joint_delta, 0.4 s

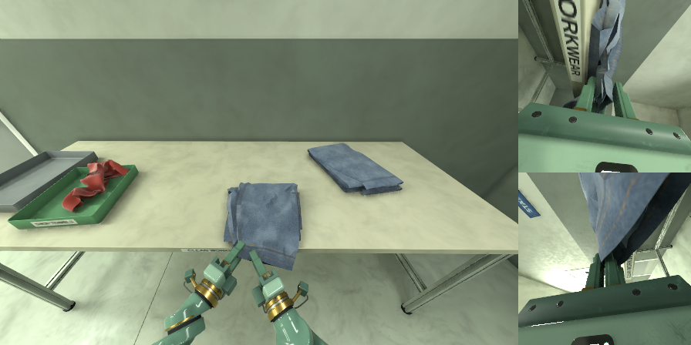R joints 8 19 -56 104 -83 -34 18, 430 16 832, 88 48 5, 6 0 -100, 5. L joints -5 16 -29 109 -16 1 -68, 451 55 835, 85 -53 0, 0 0 100, 29. Torso joints 290. Base. Head 0 37. Camera 172 0 1339, 80 0 -60, 0 -100 0

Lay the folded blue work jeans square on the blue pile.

R504492499494501501496502 L498498501495497507498489 E500501
